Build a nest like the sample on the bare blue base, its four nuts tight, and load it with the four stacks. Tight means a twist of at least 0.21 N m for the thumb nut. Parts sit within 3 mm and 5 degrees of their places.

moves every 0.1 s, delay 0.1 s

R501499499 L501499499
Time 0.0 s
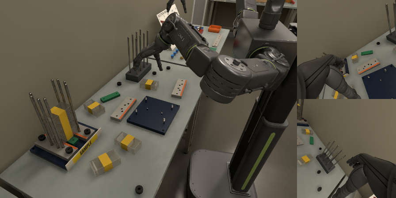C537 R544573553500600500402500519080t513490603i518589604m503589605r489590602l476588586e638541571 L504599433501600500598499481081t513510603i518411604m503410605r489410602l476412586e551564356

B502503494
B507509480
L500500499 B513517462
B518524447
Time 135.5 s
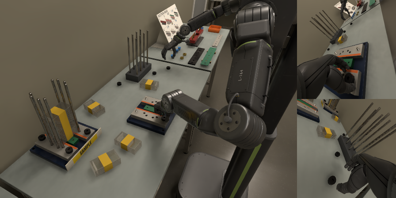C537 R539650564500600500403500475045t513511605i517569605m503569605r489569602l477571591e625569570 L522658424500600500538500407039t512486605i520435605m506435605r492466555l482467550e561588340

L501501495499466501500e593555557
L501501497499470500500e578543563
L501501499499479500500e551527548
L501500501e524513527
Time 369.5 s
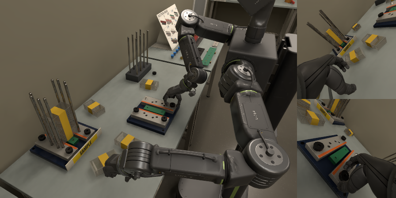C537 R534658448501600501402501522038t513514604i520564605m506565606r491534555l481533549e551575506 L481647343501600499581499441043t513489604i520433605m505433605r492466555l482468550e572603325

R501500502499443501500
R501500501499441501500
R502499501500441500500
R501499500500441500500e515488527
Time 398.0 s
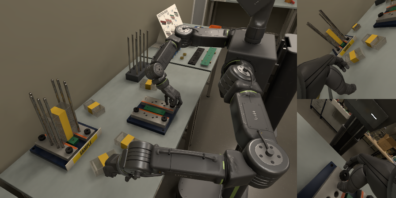C537 R534659448500600499593500464038t513514604i520564605m506565605r492534555l482533550e550595513 L481647343501600499581499441043t513489604i520433605m505433605r492466555l482468550e572604325

hold
Rt500505500i500496500m500495500
hold
Rt500505500i500496500m500495500
Rt500504500i500496500m500495500
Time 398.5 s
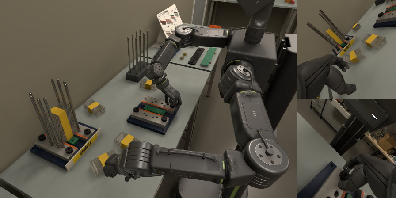C537 R534659448500600500593500464030t513517604i520561605m506560605r492534555l482533550e550595513 L481647343501600499581499441043t513489604i520433605m505433605r492466555l482468550e572604325

Rt500504500i500496500m500495500
Rt500504500i500496500m500499500
Rt500504500i500496500
Rt499500500i500501500m500498499
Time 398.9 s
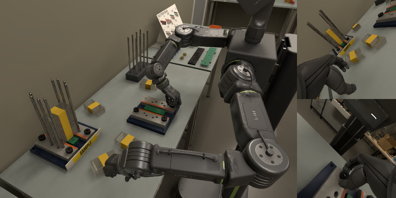C537 R534659448499600500593500464024t513521605i520557605m506559606r492534555l482533550e550595513 L481647343501600499581499441043t513489604i520433605m505433605r492466555l482468550e572604325

Rt500506498i500498499m500494498r500500499
Rt501512497i499495499m499492498r500500497l500500498
Rt501512497i499494499l501500498
Ri499494499m500492498
Rt501511497m500492497r500500498l501501498
Rt501512497r500500498
Rr500500498l500500498
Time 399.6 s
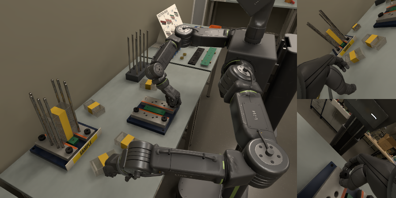C537 R534659448500600500593500464021t513523604i520556605m505557606r492534552l483534547e550595513 L481647343501600499581499441043t513489604i520433605m505433605r492466555l482468550e572603325

Ri499494498m500492497r500500498l500500498
R501499500500504500500t501513496r500500498
R501499500500512500500m500491497r500501498l500500498e503511510
R501499500500523500500t502514496i499493498r500501498e506514521 Le499499500
R500499501500535500500l500501499e510511530
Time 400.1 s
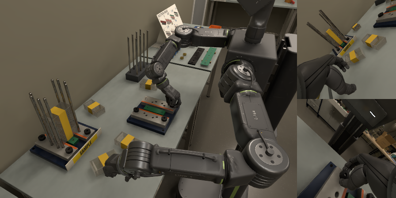C537 R534659448500600500590500457021t513523604i520556605m505557605r492534549l482534544e551595514 L481647343501600499581499441043t513489604i520433605m505433605r492466555l482468550e572603325

R500499501500543500500r500501499l500501499e512506535 Le499502500
R500499501499547500500t501516495i499492498m499490496
R500499501499549501500r500501499
R500499501499549501500e513482529
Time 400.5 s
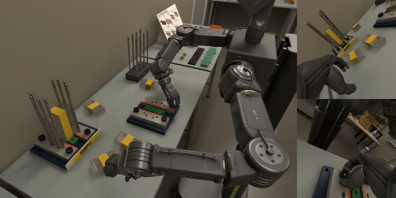C537 R534659448499600501558501419020t513524604i520557605m505557605r492535548l482535543e554598525 L481647343501600499581499441043t513489604i520433605m505433605r492466555l482468550e572603325

R500499500499549500500i499491498r500501499e511471521
R500499500499549500500
R500499501500548500500e505451500
R501499501500545500500e504461497
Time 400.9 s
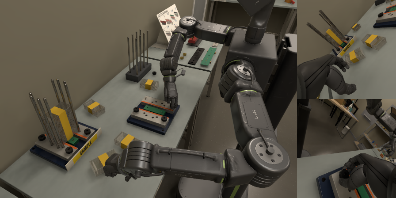C537 R534659448499600501504501400020t514524604i521557605m505556605r492536547l482535543e558590534 L481647343501600499581499441043t513489604i520433605m505433605r492466555l482468550e572603325

R502499500499543500500e504493505
R502499500499544500500t499516495m500492497e504524513
R500499501499547501500
R499499501499549502500
